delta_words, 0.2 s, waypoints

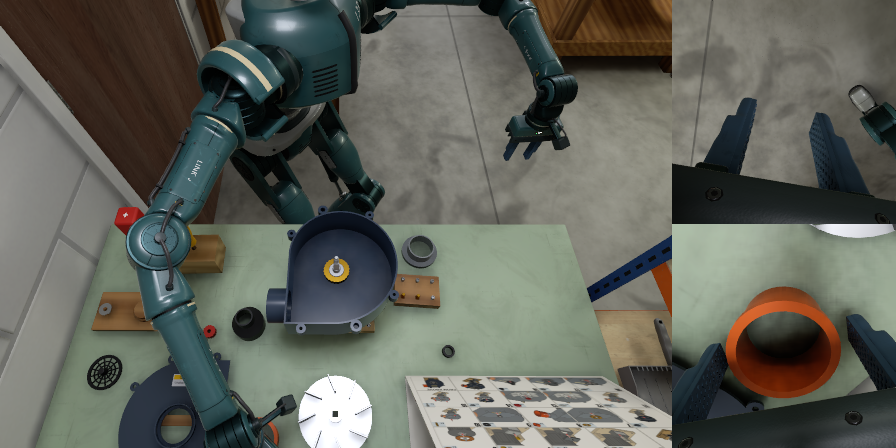R -153 836 4, 0 100 0, 76 0 -65, 93. L 471 781 655, 0 100 0, -100 0 -7, 43. Base. Camera 1635, -1 87 50, 100 1 0

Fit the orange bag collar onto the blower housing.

R right 0 close 29 L tipaway 0 B500500500
